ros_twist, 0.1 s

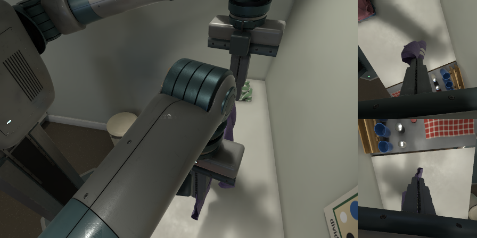R 627 -143 357, 7 -2 -100, -97 25 -7, 3. L 682 70 451, 7 -2 -100, 97 -25 7, 2. Base. Camera 624 -322 772, -13 66 -74, 98 19 -1

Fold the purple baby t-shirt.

right_twist: {linear: {x: -0.030, y: 0.011, z: 0.005}, angular: {x: 0.00, y: 0.05, z: 0.14}}
right_gripper: {position: 0.002}
left_twist: {linear: {x: -0.055, y: 0.004, z: -0.011}, angular: {x: 0.00, y: 0.01, z: 0.13}}
left_gripper: {position: 0.000}
cmd_vel: {linear: {x: 0.000, y: 0.000}, angular: {z: 0.00}}
